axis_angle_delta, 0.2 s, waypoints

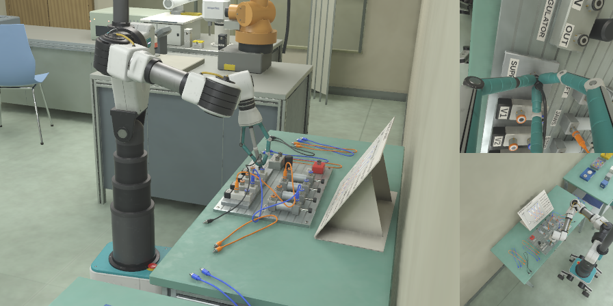R 470 24 53, 26 -2 -96, 89 -37 25, 6, tips 0 -7 197, 8 5 199, -9 6 199. Base. Camera 688 -1800 787, -16 92 -36, 98 19 3

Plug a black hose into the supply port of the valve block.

position: 0.1 0.1 0.0; rotation: -0.31 0.95 0.00 0.6; gripper: 1.1; thumb: 0.0 -0.8 0.3; index: 0.5 0.2 0.1; middle: -0.4 0.1 0.1
base: 0.0 0.0 0.0
